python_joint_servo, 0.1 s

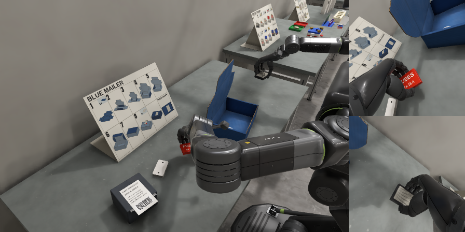R joints 70 93 -72 112 70 -52 32, 432 -462 924, 0 0 -100, 100 -9 0, 49, tips 15 14 125, 21 77 125, 4 78 126, -12 78 121, -28 74 109. L joints 103 58 -122 114 65 -31 30, 463 195 844, 1 0 -100, -77 63 -1, 45, tips 16 -18 124, 21 -78 125, 4 -77 125, -13 -77 122, -28 -73 110. Torso joints 264. Base. Camera 80 826 1550, 48 -64 -60, -80 -61 1
right.servo_j([1.224, 1.615, -1.248, 1.956, 1.229, -0.904, 0.561])
right.gripper.move(0.049)
right.move_thumb(0.015, 0.014, 0.125)
right.move_index(0.021, 0.077, 0.125)
right.move_middle(0.004, 0.078, 0.126)
right.move_ring(-0.012, 0.078, 0.121)
right.move_little(-0.028, 0.074, 0.109)
left.servo_j([1.793, 1.007, -2.121, 1.982, 1.136, -0.546, 0.519])
left.gripper.move(0.045)
left.move_thumb(0.016, -0.018, 0.124)
left.move_index(0.021, -0.078, 0.125)
left.move_middle(0.004, -0.077, 0.125)
left.move_ring(-0.013, -0.077, 0.122)
left.move_little(-0.028, -0.073, 0.110)
torso.move(0.264)
base.move(0.000, 0.000, 0.000)

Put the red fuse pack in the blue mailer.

right.gripper.move(0.034)
right.move_thumb(0.016, 0.036, 0.122)
right.move_index(0.021, 0.065, 0.123)
right.move_middle(0.004, 0.073, 0.125)
right.move_ring(-0.012, 0.075, 0.121)
left.servo_j([1.811, 1.038, -2.061, 2.127, 1.020, -0.687, 0.741])
left.gripper.move(0.030)
left.move_thumb(0.015, -0.037, 0.120)
left.move_index(0.021, -0.065, 0.123)
left.move_middle(0.004, -0.071, 0.124)
left.move_ring(-0.012, -0.074, 0.122)
